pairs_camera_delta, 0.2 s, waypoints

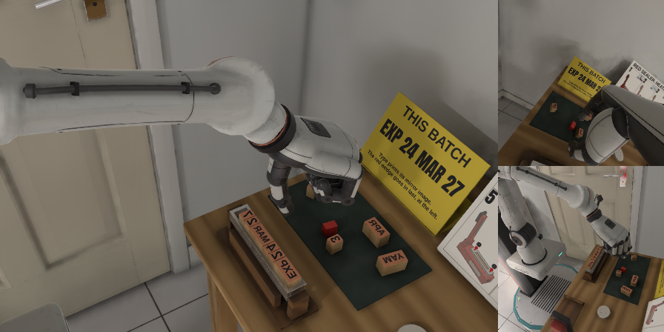R 95 50 892, 0 71 71, 92 -27 28, 33, tips 21 28 177, 22 104 178, 8 61 105, -14 57 94, -30 55 84. Base. Camera 1528, 0 -71 -71

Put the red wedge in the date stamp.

position x=+22 y=+9 z=+13 rotation rx=+0.1 ry=+0.8 rz=+0.4 grip=+1 thumb thumb_x=+0 thumb_y=+1 thumb_z=+0 index index_x=-1 index_y=+0 index_z=+0 middle middle_x=+0 middle_y=+0 middle_z=+0 ring ring_x=+0 ring_y=+0 ring_z=-1 little little_x=+0 little_y=+1 little_z=-1 | base forward=+0 left=+0 turn_left=+0.0
